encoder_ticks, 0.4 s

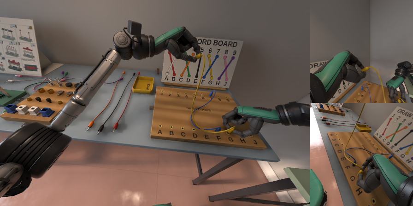R joints -41 54 67 131 104 -71 -12, 364 -349 838, -9 29 -95, 92 40 4, 2, tips 18 33 107, 18 56 109, 6 45 63, -10 43 55, -22 42 51. L joints 79 2 -42 78 105 -49 -11, 527 -216 1052, -36 -81 -47, -46 59 -66, 1, tips 15 -35 124, 16 -57 125, 7 -45 63, -10 -42 56, -22 -42 51. Torso joints 126. Base. Camera 216 -18 1161, 70 -18 -69, -19 -98 6
1582,2660,2808,3542,3230,1245,1916,2,18,33,107,18,56,109,6,45,63,-10,43,55,-22,42,51,2942,2069,1567,2939,3238,1493,1926,1,15,-35,124,16,-57,125,7,-45,63,-10,-42,56,-22,-42,51,126,0,0,2048

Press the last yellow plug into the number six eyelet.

1581,2659,2802,3540,3227,1250,1912,0,19,49,97,23,35,93,6,45,63,-11,42,56,-21,42,52,2942,2069,1567,2938,3238,1493,1926,0,17,-46,120,17,-48,122,7,-45,62,-11,-42,56,-21,-41,52,126,0,0,2048
